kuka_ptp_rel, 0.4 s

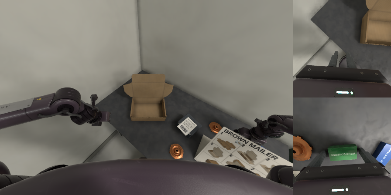R joints 57 87 -100 74 -47 9 -71, 296 -620 17, 0 0 -100, -48 -88 0, 110. L joints 86 73 -101 138 -70 -29 -30, 376 239 181, 34 0 -94, -1 -100 0, 26. Torso joints 859. Base. Head 0 53. Camera 128 -2 712, 60 0 -80, 0 -100 0

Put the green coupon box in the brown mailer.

R: PTP_REL {A1 0.03, A2 0.01, A3 0.09, A4 0.16, A5 -0.19, A6 -0.29, A7 0.08}
R: GRIP(70.0)
L: PTP_REL {A1 0.00, A2 0.07, A3 0.00, A4 0.06, A5 0.01, A6 -0.02, A7 -0.02}
